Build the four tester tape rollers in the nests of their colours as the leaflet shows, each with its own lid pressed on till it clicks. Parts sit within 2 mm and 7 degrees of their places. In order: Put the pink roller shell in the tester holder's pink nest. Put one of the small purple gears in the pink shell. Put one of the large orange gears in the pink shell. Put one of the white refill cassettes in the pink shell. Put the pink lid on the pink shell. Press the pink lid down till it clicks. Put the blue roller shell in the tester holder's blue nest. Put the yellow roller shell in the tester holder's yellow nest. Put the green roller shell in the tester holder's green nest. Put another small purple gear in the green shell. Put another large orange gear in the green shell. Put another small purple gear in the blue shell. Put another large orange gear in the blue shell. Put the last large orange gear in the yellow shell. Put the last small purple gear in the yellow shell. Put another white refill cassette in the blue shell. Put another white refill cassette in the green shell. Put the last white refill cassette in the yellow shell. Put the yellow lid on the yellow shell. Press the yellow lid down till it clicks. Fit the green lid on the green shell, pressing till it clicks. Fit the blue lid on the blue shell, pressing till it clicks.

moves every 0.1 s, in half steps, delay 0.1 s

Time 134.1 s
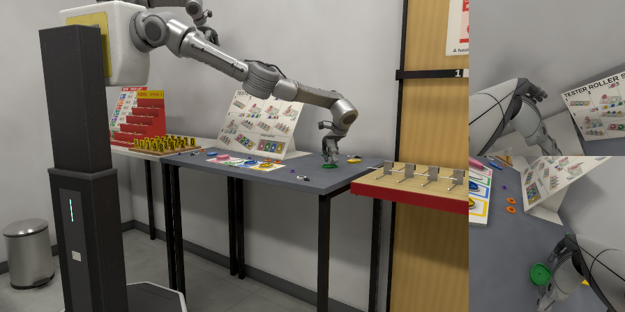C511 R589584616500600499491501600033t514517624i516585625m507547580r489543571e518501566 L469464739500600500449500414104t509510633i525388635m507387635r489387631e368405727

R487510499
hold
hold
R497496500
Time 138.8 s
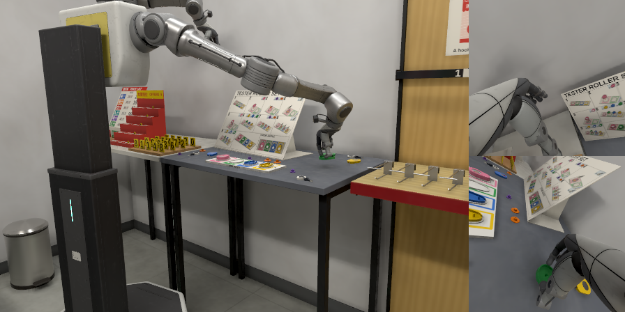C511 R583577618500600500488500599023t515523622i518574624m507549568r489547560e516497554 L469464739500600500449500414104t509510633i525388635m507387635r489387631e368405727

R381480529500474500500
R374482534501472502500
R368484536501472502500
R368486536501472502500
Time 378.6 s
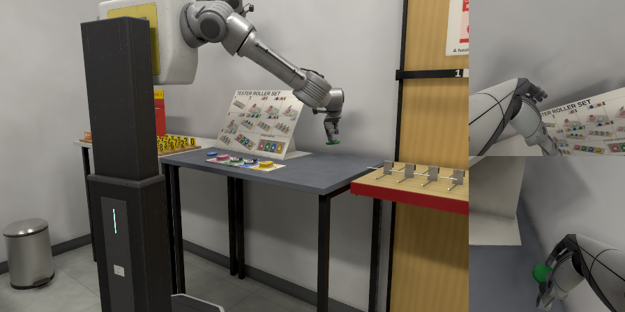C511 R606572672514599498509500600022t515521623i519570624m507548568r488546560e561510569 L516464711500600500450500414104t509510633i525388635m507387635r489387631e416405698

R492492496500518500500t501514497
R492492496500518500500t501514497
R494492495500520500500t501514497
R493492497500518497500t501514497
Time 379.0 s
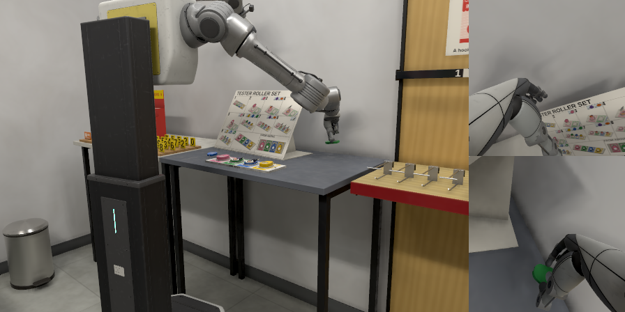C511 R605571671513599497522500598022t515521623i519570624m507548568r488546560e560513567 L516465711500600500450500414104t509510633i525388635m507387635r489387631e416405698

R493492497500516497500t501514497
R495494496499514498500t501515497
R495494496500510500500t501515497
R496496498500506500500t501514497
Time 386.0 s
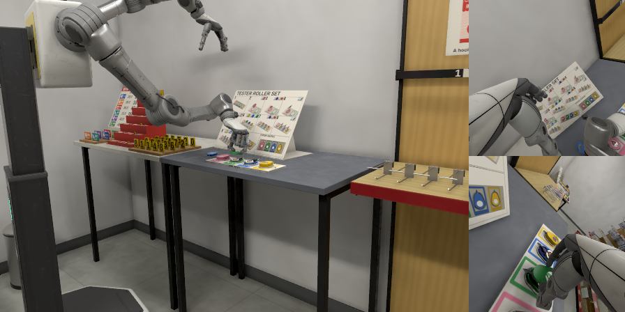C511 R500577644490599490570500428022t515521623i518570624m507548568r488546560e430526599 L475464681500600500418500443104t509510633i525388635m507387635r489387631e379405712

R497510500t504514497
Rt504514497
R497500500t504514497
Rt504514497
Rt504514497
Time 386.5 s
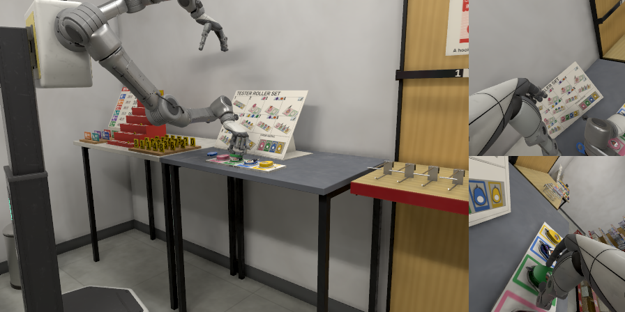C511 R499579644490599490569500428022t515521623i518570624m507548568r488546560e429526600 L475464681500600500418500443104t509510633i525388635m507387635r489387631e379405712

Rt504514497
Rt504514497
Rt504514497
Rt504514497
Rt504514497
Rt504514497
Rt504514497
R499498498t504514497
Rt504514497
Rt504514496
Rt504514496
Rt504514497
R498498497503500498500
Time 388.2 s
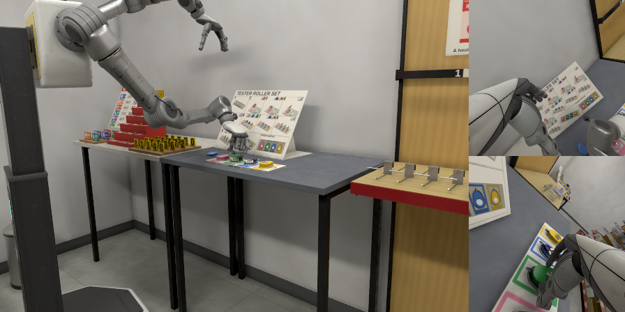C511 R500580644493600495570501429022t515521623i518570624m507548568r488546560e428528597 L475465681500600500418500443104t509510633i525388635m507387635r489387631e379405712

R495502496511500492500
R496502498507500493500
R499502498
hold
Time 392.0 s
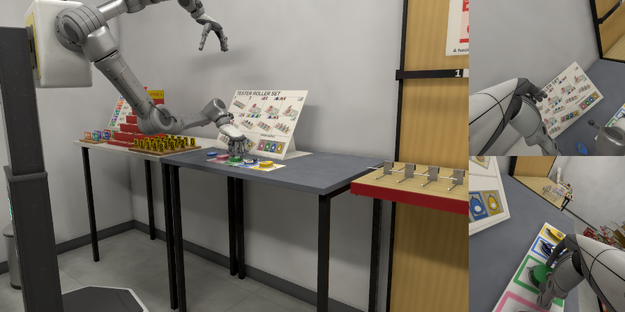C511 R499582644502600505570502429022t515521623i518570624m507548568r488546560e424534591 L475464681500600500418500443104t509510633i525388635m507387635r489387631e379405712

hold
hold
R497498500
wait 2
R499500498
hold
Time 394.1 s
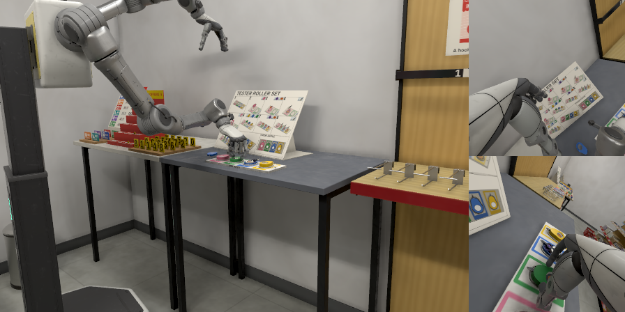C511 R499582644502600505570502429023t515520623i518571624m507548568r488546560e424534591 L475465681500600500418500443104t509510633i525388635m507387635r489387631e379405712

R498484497t499495502i499506500m500500501r500500501
R495476496t499494505i499511501m500499506r500498505e510496497
R490470490t499496503i499510501r501497507
R485470486t500500501m500500507r501498507
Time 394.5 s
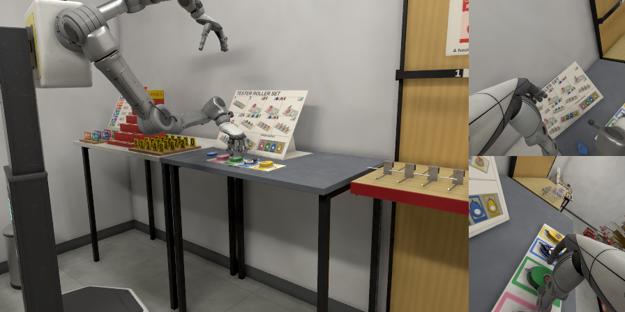C511 R499579643503600506570502429033t513514626i517580624m507547572r489545563e424534590 L475464681500600500418500443104t509510633i525388635m507387635r489387631e379405712

R482474481t501502498m500500506r500500506
R482482481t501503497m500500505r500500504
R488488487
hold
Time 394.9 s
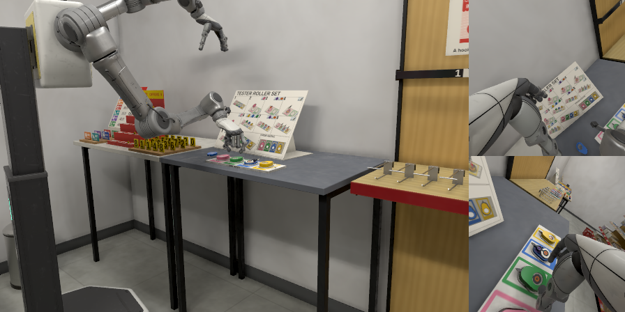C511 R496574640503600506570502429032t514517624i517584625m507547579r489543571e422537587 L475464681500600500418500443104t509510633i525388635m507387635r489387631e379405712

Rm500500501
hold
R497498500
hold
R496498498500498500500
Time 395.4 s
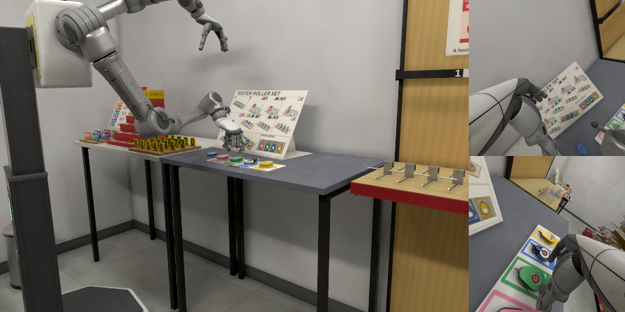C511 R496574640502600506570502429032t514517624i517584625m507547580r489543571e422537586 L475465681500600500418500443104t509510633i525388635m507387635r489387631e379405712

R494498502500492500500
R491496504500484500500
R484494509500472500500
R479494512500458500500
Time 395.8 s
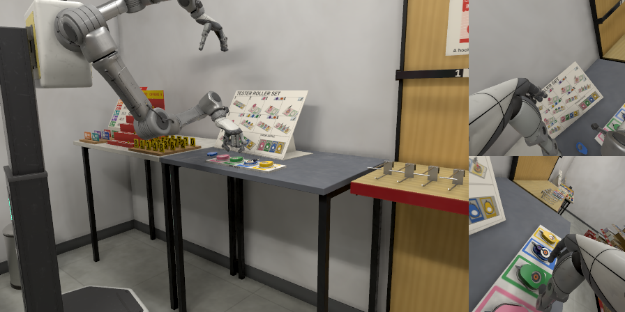C511 R495574640502600505574502433032t514517624i517584625m507547580r489543571e422537585 L475464681500600500418500443104t509510633i525388635m507387635r489387631e379405712

R474492519500446500500
R471492521502438499500e509510444
R468492521502436499500e519504434
R466492522502434499500e523500436
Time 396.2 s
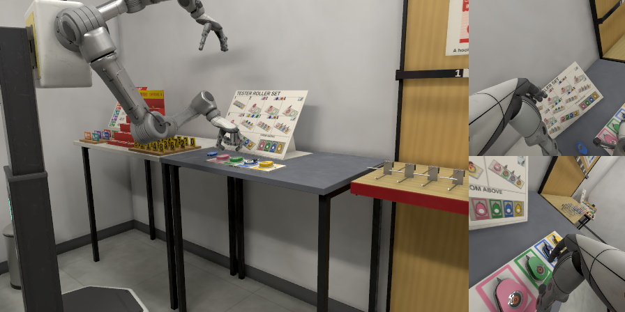C511 R490573644500600505593502463032t514517624i517584625m507547580r489543571e421540576 L475464681500600500418500443104t509510633i525388635m507387635r489387631e379405712

R466492522501434502500
R469492522501434502500
R472492520503440500500
R476492518503448500500
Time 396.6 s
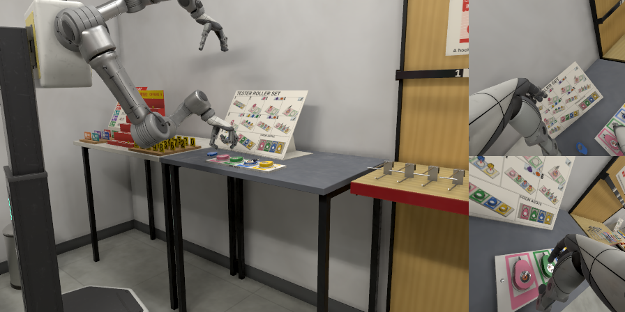C511 R484572649498600504600502509032t514518624i517584625m507547580r489543571e425540564 L475464681500600500418500443104t509510633i525388635m507387635r489387631e379405712

R481494511503464500500
R487494509501476502500
hold
hold
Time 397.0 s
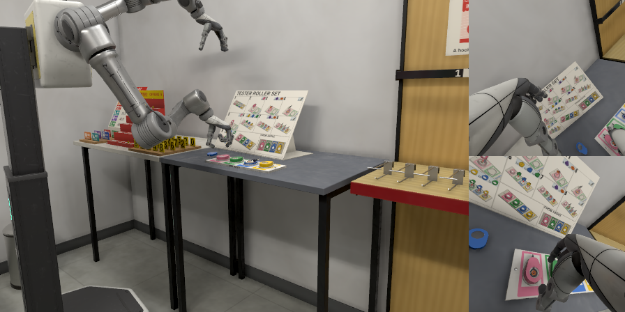C511 R480571651497600504593501537032t514518624i517584625m507547580r489543571e428539558 L475464681500600500418500443104t509510633i525388635m507387635r489387631e379405712

R497498500
hold
hold
B506501501
B517502502
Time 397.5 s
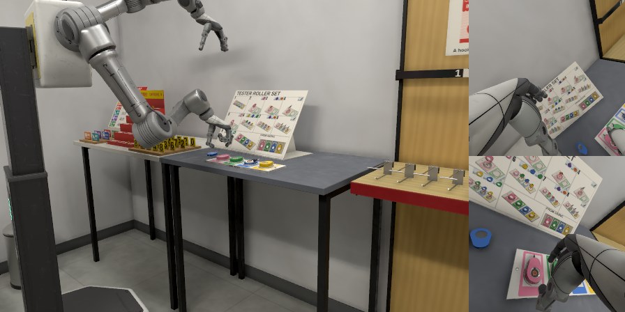C511 R480571652496600505593502538032t514518624i517584625m507547580r489543571e428539558 L475464681500600500418500443104t509510633i525388635m507387635r489387631e379405712

B529503503
B537505504
B542506505
B543505505
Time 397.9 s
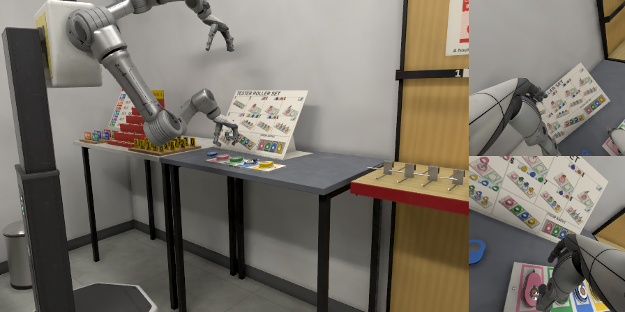C511 R489571661496600505592502539032t514518624i517584625m507547580r489543571e436539566 L484465691500600500418500442104t509510633i525388635m507387635r489387631e386405719

B540505505
B532504504
B521503502
B510501501
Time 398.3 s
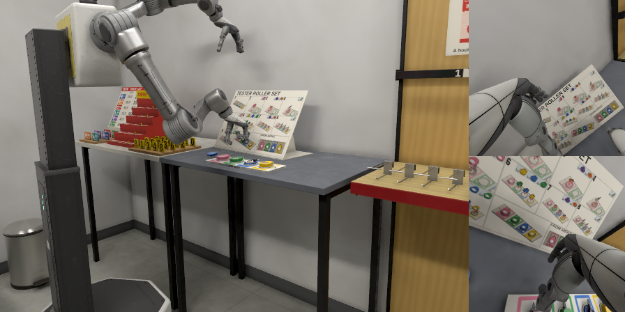C511 R499571674496600504592502540032t514518624i517584625m507547580r489543571e448539578 L494465704500600500419500441104t509510633i525388635m507387635r489387631e396404731

hold
hold
hold
hold
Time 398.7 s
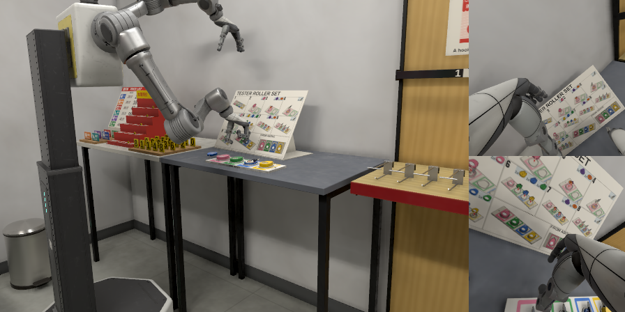C511 R499570674496600505592502540032t514518624i517584625m507547580r489543571e450539579 L494464703500600500419500441104t509510633i525388635m507387635r489387631e398404733

hold
R495500504500492500500 L498500501
R488498504500484500500
R481498508500470500500
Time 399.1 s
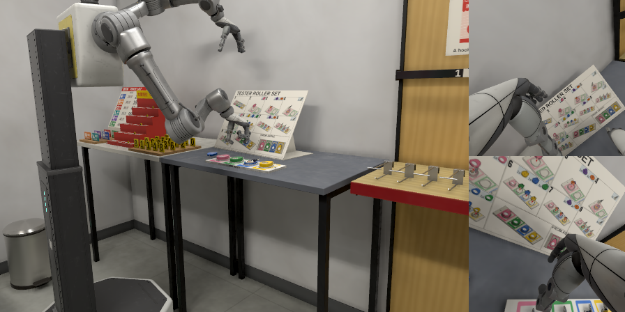C511 R499571675496600504590502543032t514518624i517584625m507547580r489543571e450539579 L495465704500600500419500441104t509510633i525388635m507387635r489387631e398405732

R478498514500456500500
R476500518502444499500
R472500523502436499500
R470500524501434502500
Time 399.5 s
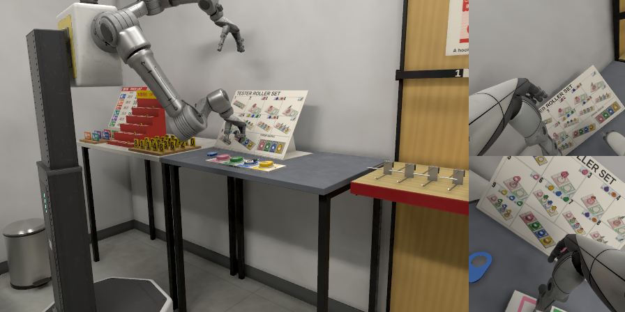C511 R495571678496600502571501570032t514518624i517584625m507547580r489543571e455536575 L495464704500600500419500441104t509510633i525388635m507387635r489387631e398405732

R468500523501432502500
R468500523501432502500
R468498523503432500500
R468500523501432502500
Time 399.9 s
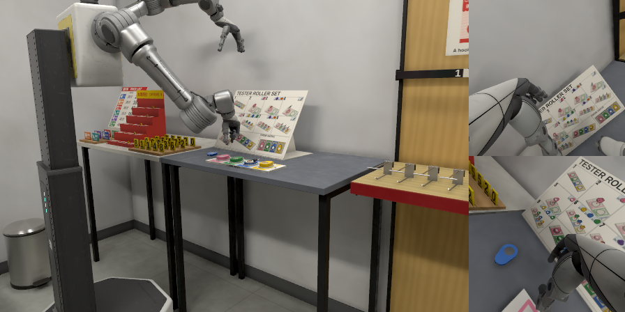C511 R489572683495600500531502595032t514518624i517584625m507547580r489543571e465529573 L495464704500600500419500441104t509510633i525388635m507387635r489387631e398405732

R468502523501432502500
R468502523502432503500
R468504523502432503500
R466506525501432502500
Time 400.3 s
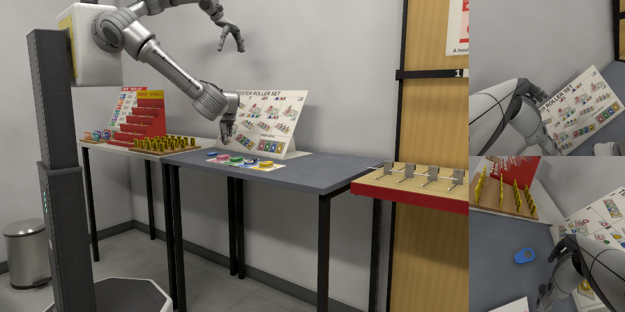C511 R482573688495600498483501599032t514518624i517584625m507547580r489543571e476519577 L495464704500600500419500441104t509510633i525388635m507387635r489387631e398405732

R464506526501432502500
R465506523500432503500
R465506523500432503500
R463506524501432502500
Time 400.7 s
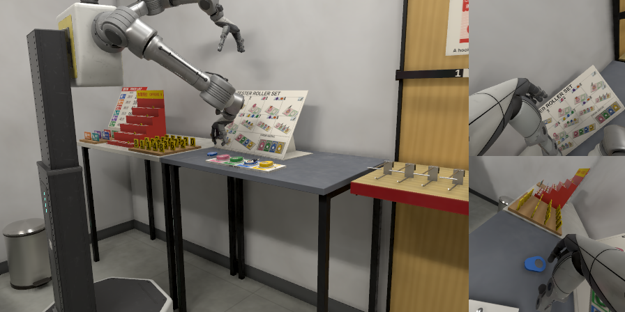C511 R476575692496600496439501579032t514518624i517584625m507547580r489543571e481511589 L495464704500600500419500441104t509510633i525388635m507387635r489387631e398405732

R465506523500434500500
R470510519500442500500
R475516516498454501500
R483520510498470501500
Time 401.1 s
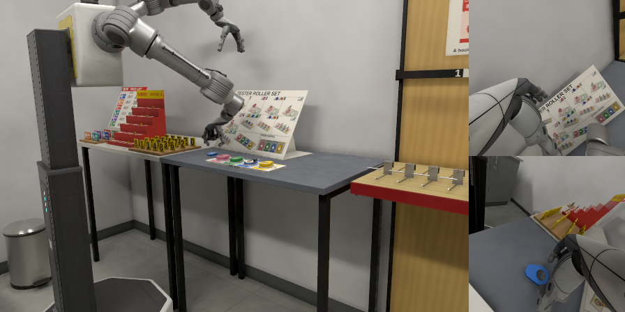C511 R470578697497600496411500546032t514518624i517584625m507547580r489543571e480507605 L495464704500600500419500441104t509510633i525388635m507387635r489387631e398404732

R491518504500484500500
R494516499
R499510498
R499504498
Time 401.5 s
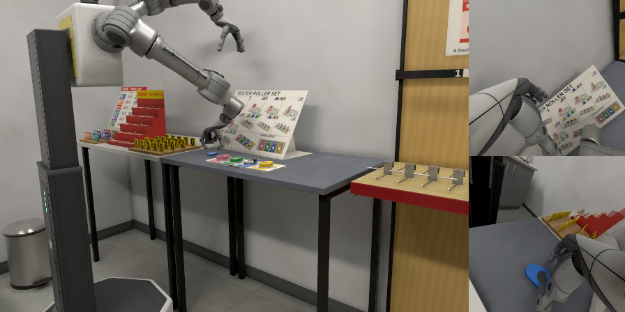C511 R468582698497600495407499536032t514518624i517584625m507547580r489543571e477507612 L495464704500600500419500441104t509510633i525388635m507387635r489387631e398404732

hold
hold
L497498500
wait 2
R495502494
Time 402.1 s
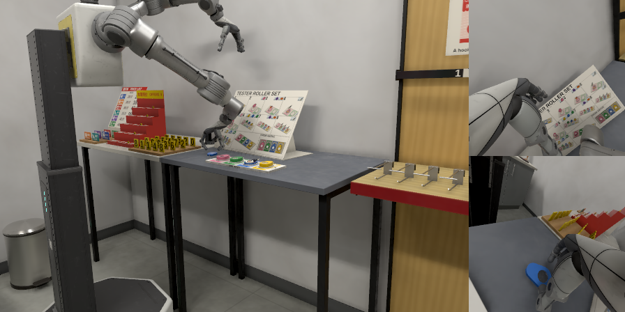C511 R468582698498600495407500536032t514518624i517584625m507547580r489543571e476507613 L495464704500600500419500441104t509510633i525388635m507387635r489387631e398404732

R492508489
R491514487
R493516487
R496514491
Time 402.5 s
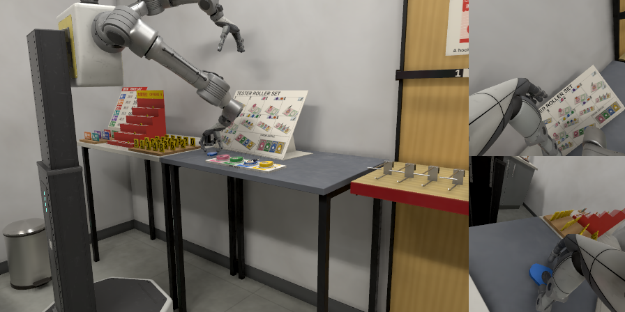C511 R467584696498600495407500536032t514518624i517584625m507547580r489543571e476509611 L495464704500600500419500441104t509510633i525388635m507387635r489387631e398405732

R496510495
hold
hold
R499498498
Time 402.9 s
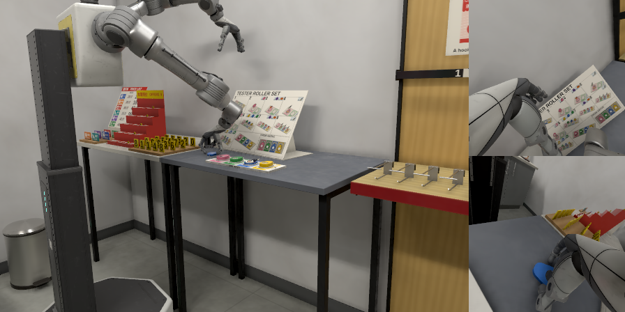C511 R467586695498600495407500536032t514518624i517584625m507547580r489543571e475510611 L495464704500600500419500441104t509510633i525388635m507387635r489387631e398405732

hold
Rt500501499i500498499
Rt501504499i500495499
hold
Rt500504499i500496499
Ri501495500
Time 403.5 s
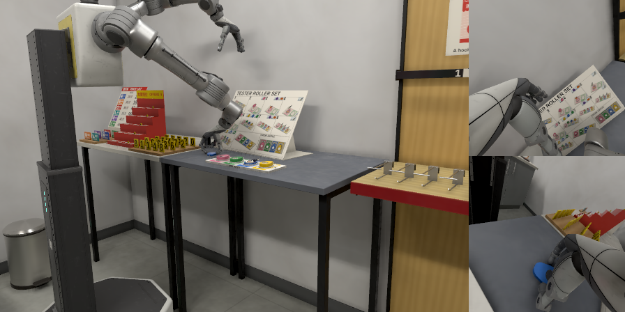C511 R467586695498600495407500536027t515520623i517580624m507547580r489543571e475510611 L495464704500600500419500441104t509510633i525388635m507387635r489387631e398405732

Ri500495500
Rt500502500i500495500
Rt501504500i501495500
Rt500500501i500499500
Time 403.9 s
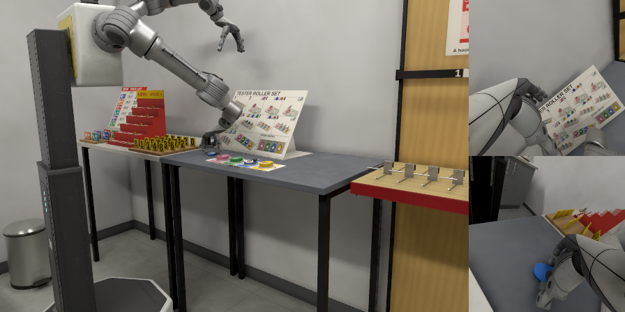C511 R467586695498600495407500536022t515523622i517574624m507547580r489543571e475510611 L495464704500600500419500441104t509510633i525388635m507387635r489387631e398404732

Rt500504499i501496498m500500499r500500499
Rt500508498i501492497m500500496r500500497
Rt500505499i500495499
Rt501507499i501494499m500500497r500500497
Rt500508499i501493498m500500497r500500497
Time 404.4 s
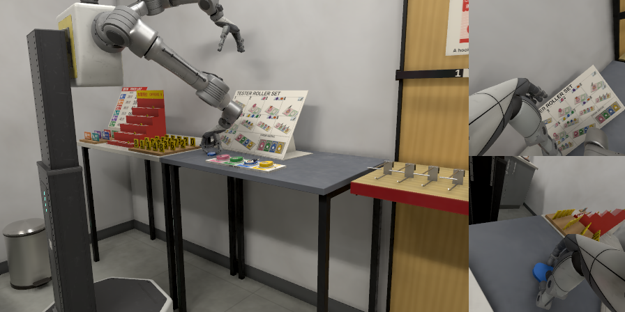C511 R467586695498600495407500536021t515523622i517573624m507547577r489543568e475510611 L495464704500600500419500441104t509510633i525388635m507387635r489387631e398405732

Rt501509498i502492497m500500497
R497498500t501510498i501491497m500500497r500501498
Rt501511498i501490497m500500497r500501498
R497496500t501512497i501489496r500501498
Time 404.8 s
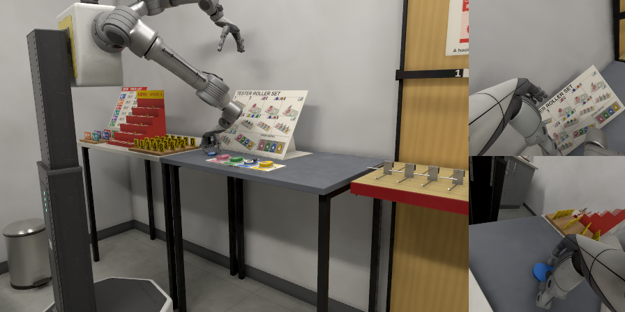C511 R467586695498600495407499536021t515523623i518573624m507547573r489544565e475510611 L495464704500600500419500441104t509510633i525388635m507387635r489387631e398405732

R498494497t501513497m500501497r500501498
R499492498t501513496i502487495r500501498
R499486498t501514497m500501498r500501498
R497478500t501514497i502486495r500501498
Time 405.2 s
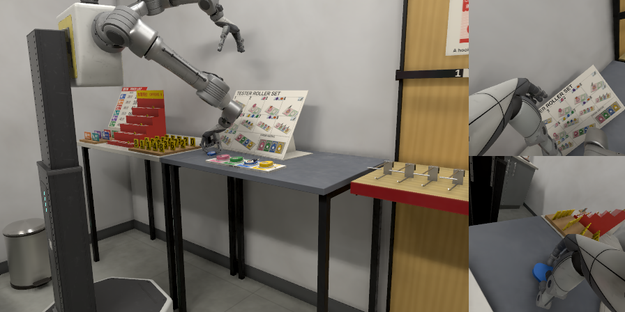C511 R467585695498600495407500536022t515523622i517573624m507548570r489545563e476510610 L495464704500600500419500441104t509510633i525388635m507387635r489387631e398405732

R499474498t501514497m500500499
R499476498t501514496m500500499
R499480498t501515496
R497484500t501515496m500500499r500501499
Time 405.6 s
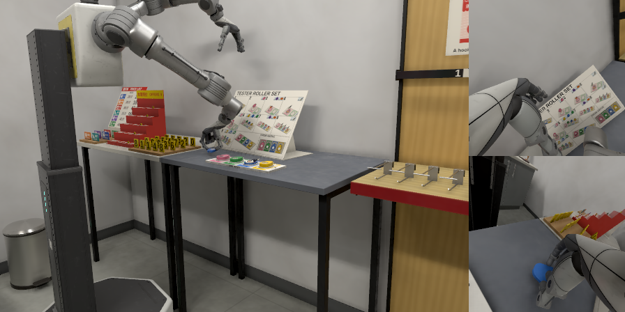C511 R467581695498600495407500536022t515523623i517573624m507549568r489546561e477508609 L495464704500600500419500441104t509510633i525388635m507387635r489387631e398404732

Rt501514496
R497496500t501514496
Rt501514496
Rt501514496
Rt501514497
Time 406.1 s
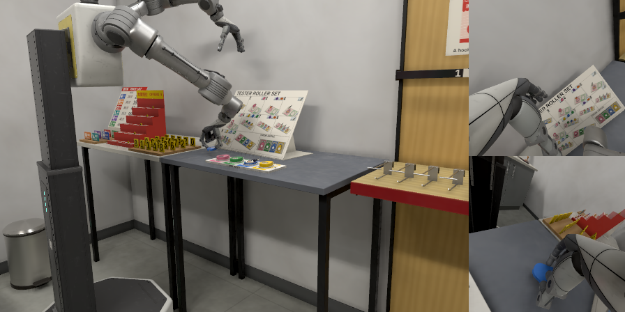C511 R467580695498600495407500536022t515523622i517573624m507549568r489547560e478508609 L495464704500600500419500441104t509510633i525388635m507387635r489387631e398405732

R497494500t501514497
R499488498t501514496
R499484496500504500500t501514496
R501482494500510500500t501514496
R503486490500516500500t501514496
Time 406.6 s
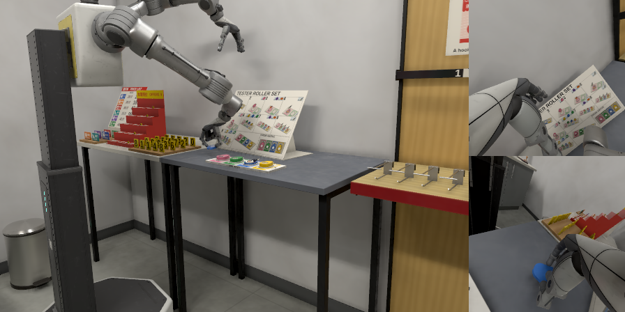C511 R467578695498600495408500538022t515523622i517573624m507549568r489547560e479507608 L495464704500600500419500441104t509510633i525388635m507387635r489387631e398404732

R505488489500520500500t501514496
R506492488500522500500t501514497e510498473
R506494488500524500500t501514497
R508496487500526500500t501514497
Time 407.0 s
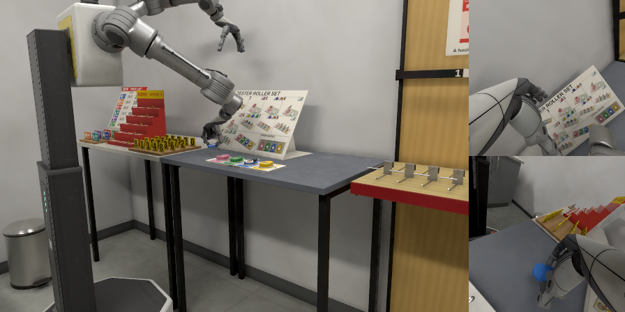C511 R469576693497600496414500551022t515523622i517573624m507549568r489547560e481507602 L495464704500600500419500441104t509510633i525388635m507387635r489387631e398405732

R506496488500526500500t501514496
R505496486500526500500t501514496
R505496486500526500500t501514496
R508494487500526500500t501514496
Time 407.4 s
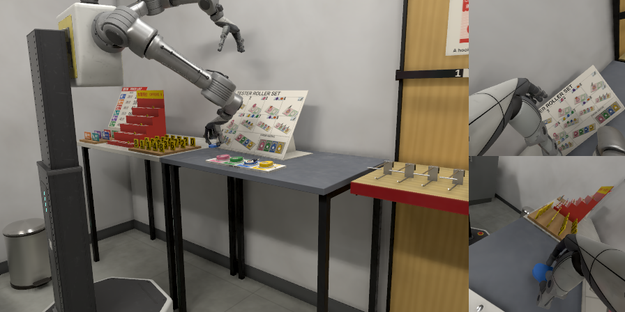C511 R470575691496600496425500566022t515523622i517573624m507549568r489547560e482509595 L495464704500600500419500441104t509510633i525388635m507387635r489387631e398405732

R506496488500526500500t501514496
R506496488502524499500t501514496
R506496488502526499500t501514497
R506494488500526500500t501514497
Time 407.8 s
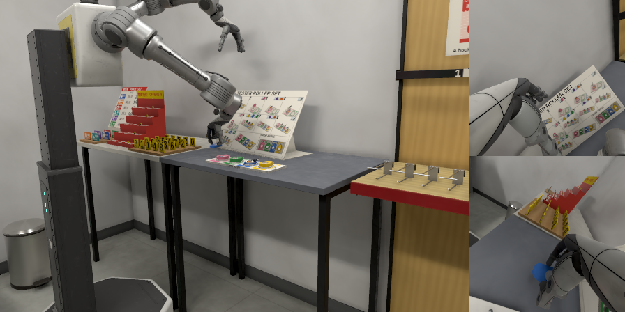C511 R472575688496600497438500579022t515523622i517573624m507549568r489547560e482510587 L495464704500600500419500441104t509510633i525388635m507387635r489387631e398405732

R506496488500526500500t501514497
R505496489500524500500t501514496
R505496486500526500500t501514496
R505496486499526498500t501514496
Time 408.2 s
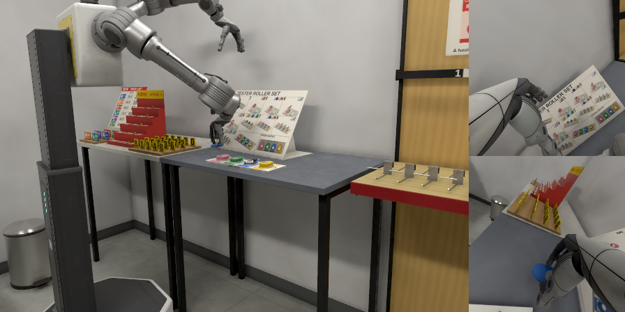C511 R474574686495600497454500589022t515523622i517573624m507549568r489547560e481512581 L495464704500600500419500441104t509510633i525388635m507387635r489387631e398405732

R506496488500526497500t501514496
R506494488502524499500t501514496
R506496488500526500500t501514497
R509496486500528500500t501514497
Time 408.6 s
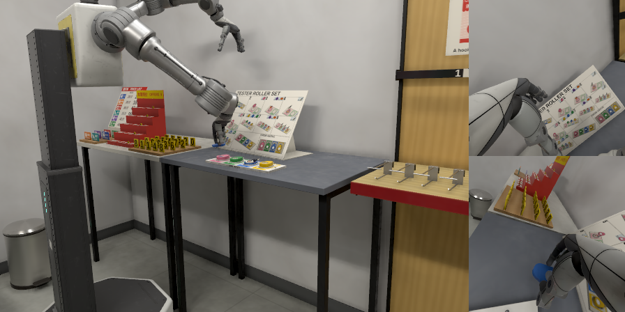C511 R476573684495600498471500596022t515523622i517573624m507549568r489547560e479515575 L495464704500600500419500441104t509510633i525388635m507387635r489387631e398405732

R512498486500528500500t501514497
R517498483500530497500t501514496
R519500482499532498500t501514496
R522500479500534500500t501514496
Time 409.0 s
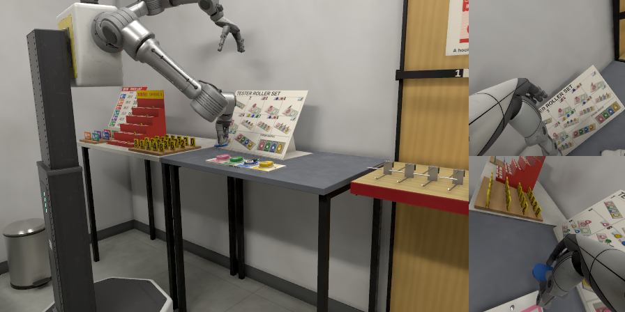C511 R479573680495600499492500600022t515523622i517573624m507549568r489547560e475519570 L495464704500600500419500441104t509510633i525388635m507387635r489387631e398405732

R525498480500534500500t501514496
R525500480500534497500t501514496
R525500480499534498500t501514497
R525500480499534498500t501514497
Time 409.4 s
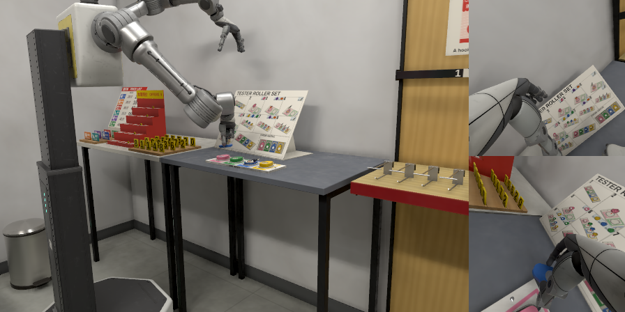C511 R485573676494600501517500599022t515523622i517573624m507549568r489547560e470524565 L495464704500600500419500441104t509510633i525388635m507387635r489387631e398405732

R525500480499534498500t501514497
R525500480500534497500t501514496
R522500482500532497500t501514496
R513500488500520500500t501514496
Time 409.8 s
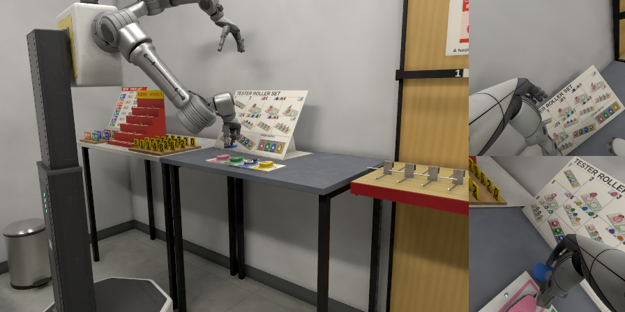C511 R491573672495600502540500592022t515523622i517573624m507549568r489547560e464528562 L495464704500600500419500441104t509510633i525388635m507387635r489387631e398405732

Rt501514496
Rt501514496
R496498501499500498500t501514497
Rt501514497
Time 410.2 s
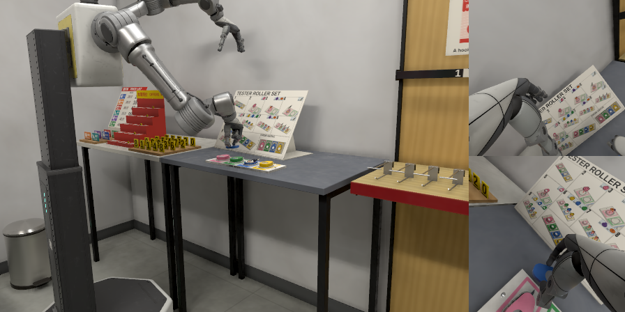C511 R492573671495600502546500589022t515523622i517573624m507549568r489547560e462530562 L495464704500600500419500441104t509510633i525388635m507387635r489387631e398405732

Rt501514497
Rt501514496
Rt501514496
R498500501t501514496
R497500502t501514496
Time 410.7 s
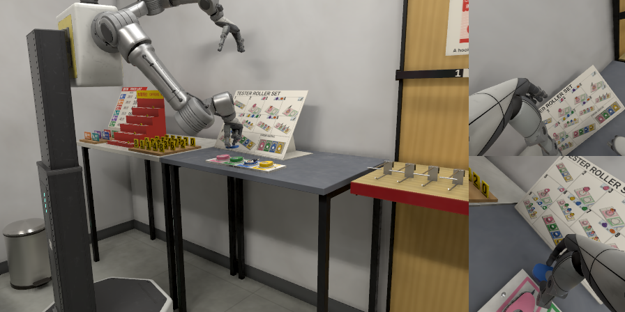C511 R492573671495600502546500589022t515523622i517573624m507549568r489547560e462530562 L495464704500600500419500441104t509510633i525388635m507387635r489387631e398405732

R497498502t501514496
Rt501514496
Rt501514497
Rt501514497
